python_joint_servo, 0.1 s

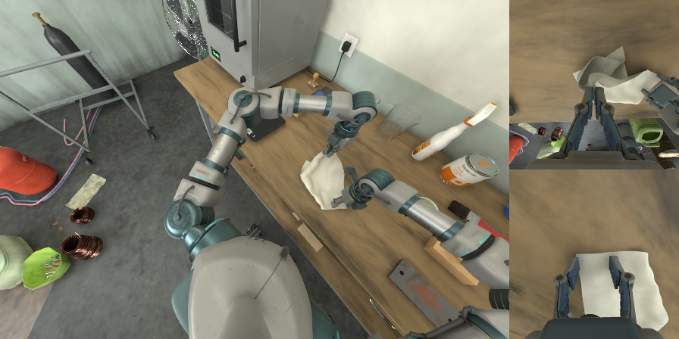R joints 115 29 -114 108 -76 72 30, 455 -91 918, 0 0 -100, -68 73 0, 48. L joints 111 21 -93 81 -75 95 44, 542 66 1038, 0 0 -100, -28 -96 0, 3. Torso joints 305. Base. Camera 84 42 1589, 34 31 -89, 66 -75 0
right.servo_j([2.014, 0.499, -1.998, 1.886, -1.331, 1.248, 0.527])
right.gripper.move(0.048)
left.servo_j([1.935, 0.359, -1.630, 1.410, -1.317, 1.656, 0.765])
left.gripper.move(0.003)
torso.move(0.305)
base.move(0.000, 0.000, 0.000)

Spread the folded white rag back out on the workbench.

right.servo_j([2.007, 0.498, -2.001, 1.886, -1.337, 1.244, 0.529])
right.gripper.move(0.039)
left.gripper.move(0.005)
